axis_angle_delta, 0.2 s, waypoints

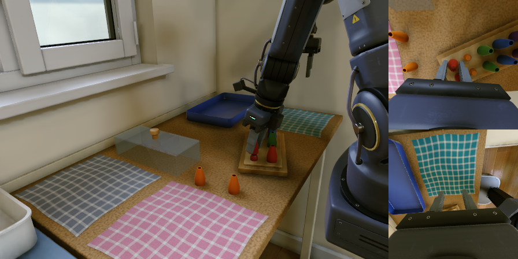R 442 -330 191, 0 0 -100, -99 -14 0, 45. L 382 67 67, 26 -1 -97, 0 -100 1, 27. Base. Camera 24 669 397, 64 -67 -37, -73 -68 -4

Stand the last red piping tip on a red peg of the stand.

right position: 0.0 0.0 0.0
left position: 0.0 0.0 -0.4; gripper: 2.4
base: 0.0 0.0 0.0
